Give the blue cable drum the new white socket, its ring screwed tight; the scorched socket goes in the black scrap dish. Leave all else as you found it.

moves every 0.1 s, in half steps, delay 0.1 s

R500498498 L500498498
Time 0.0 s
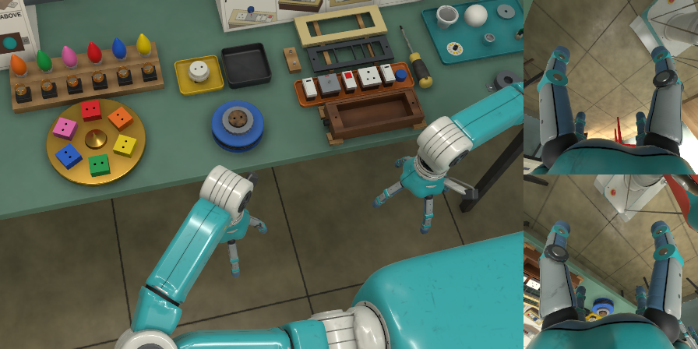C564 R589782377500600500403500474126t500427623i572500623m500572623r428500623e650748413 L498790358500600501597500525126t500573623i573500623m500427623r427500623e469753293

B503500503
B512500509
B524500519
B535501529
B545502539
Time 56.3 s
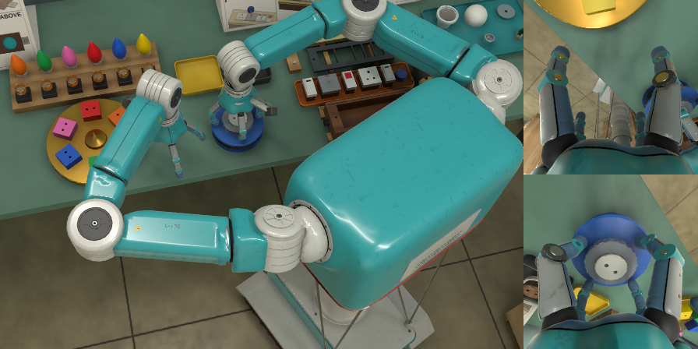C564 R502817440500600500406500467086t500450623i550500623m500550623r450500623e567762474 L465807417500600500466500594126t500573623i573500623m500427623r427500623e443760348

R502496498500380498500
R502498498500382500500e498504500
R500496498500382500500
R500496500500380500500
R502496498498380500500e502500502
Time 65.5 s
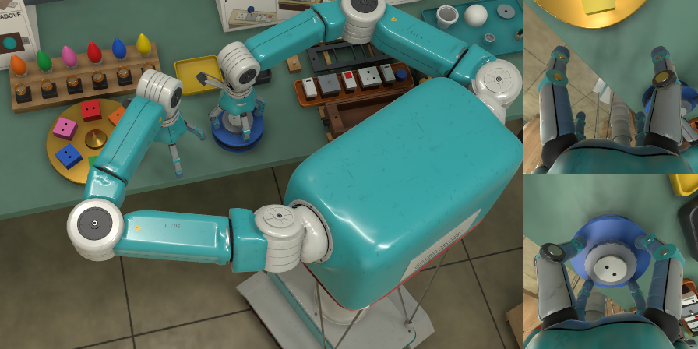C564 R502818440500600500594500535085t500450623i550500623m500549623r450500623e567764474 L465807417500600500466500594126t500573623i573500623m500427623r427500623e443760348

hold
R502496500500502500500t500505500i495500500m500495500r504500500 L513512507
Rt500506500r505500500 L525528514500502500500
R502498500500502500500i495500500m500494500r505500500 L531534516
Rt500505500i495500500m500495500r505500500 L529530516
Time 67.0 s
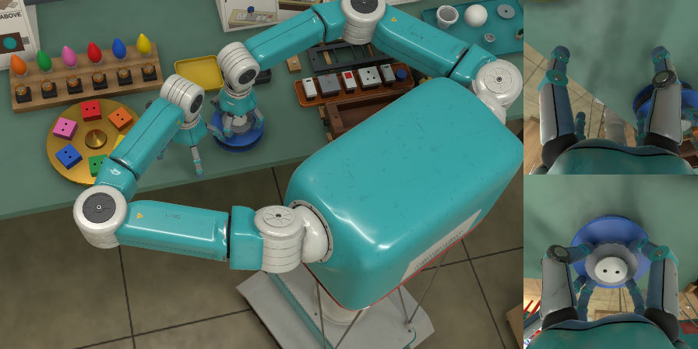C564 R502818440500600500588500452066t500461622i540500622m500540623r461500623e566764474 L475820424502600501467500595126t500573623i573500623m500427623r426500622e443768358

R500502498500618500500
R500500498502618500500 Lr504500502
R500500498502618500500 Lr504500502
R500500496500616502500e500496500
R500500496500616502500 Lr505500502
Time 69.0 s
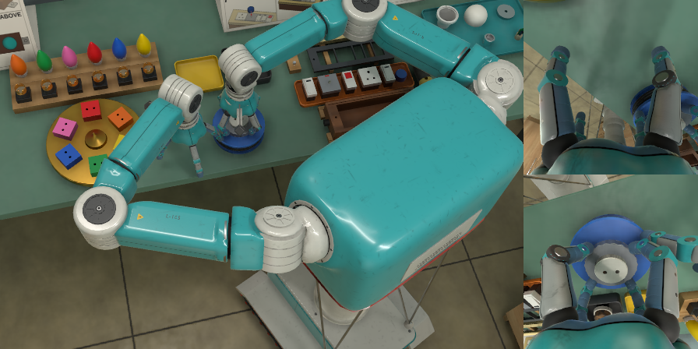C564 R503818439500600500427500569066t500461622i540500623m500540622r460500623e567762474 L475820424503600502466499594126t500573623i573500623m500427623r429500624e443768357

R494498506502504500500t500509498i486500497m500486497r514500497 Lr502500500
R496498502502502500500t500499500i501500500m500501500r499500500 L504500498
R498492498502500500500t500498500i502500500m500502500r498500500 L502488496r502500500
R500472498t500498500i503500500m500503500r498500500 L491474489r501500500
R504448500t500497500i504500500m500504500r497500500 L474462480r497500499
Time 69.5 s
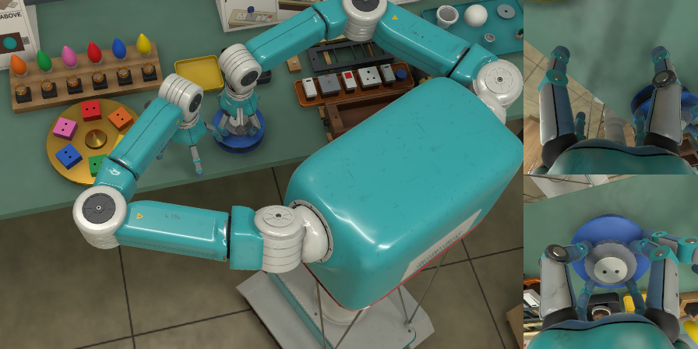C564 R503818439500600500426500567071t500458622i542500623m500543623r457500623e567760474 L475818424502600501467500594126t500573623i573500623m500427623r433500625e443767357

R529430506t500489500i512500500m500511500r489500500 L464454473r496500499
R559426514t500486500i514500500m500513500r486500500 L460454471r496500499
R592438523t500489500r489500500e563462568 L468460476
R615454530e580468578 L479468484
R621462531m500502500 L489480491
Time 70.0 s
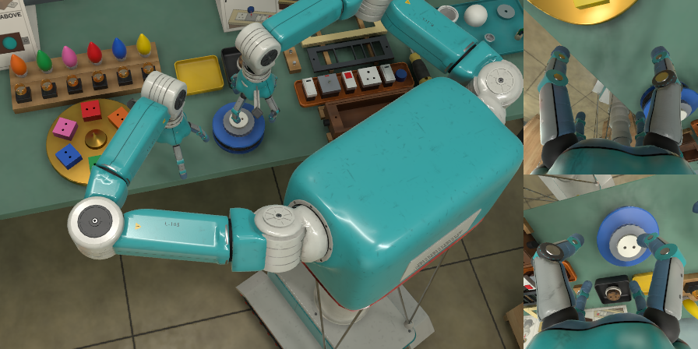C564 R514802442500600500426499568096t500445623i555500623m500554623r445500623e575752483 L467809418501600500467500594126t500572623i573500623m500427623r427500624e443761349

R615464530
R590472521
R561482514
R531490506
R510494501
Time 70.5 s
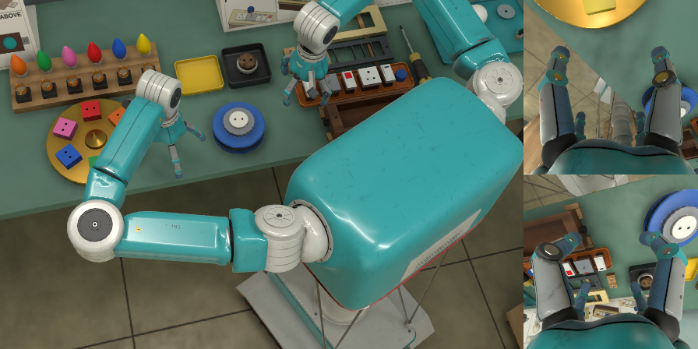C564 R540795449499600501426499568100t500443623i557500623m500556623r444500623e594748498 L465807417500600500467500594126t500572623i573500623m500427623r427500623e443760347

hold
hold
hold
hold
hold
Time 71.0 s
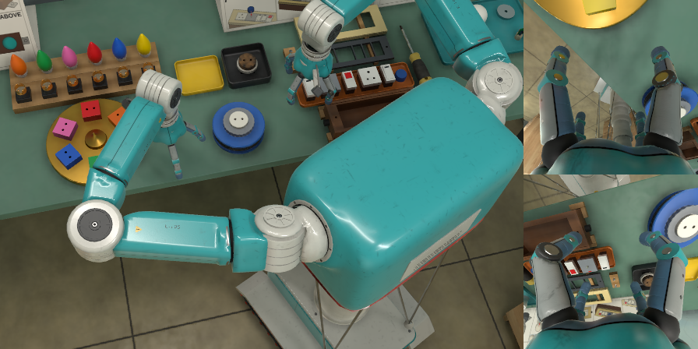C564 R541794449500600500426500568100t500443623i557500623m500556623r444500623e595748498 L465807417500600500467500594126t500572623i573500623m500427623r427500623e443760348

hold
hold
hold
hold
hold
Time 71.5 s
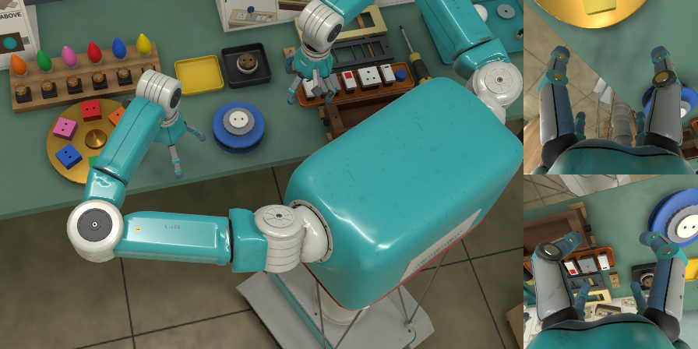C564 R541794449500600500426500568100t500443623i557500623m500556623r444500623e595748498 L465807417500600500467500594126t500572623i573500623m500427623r427500623e443760348

done
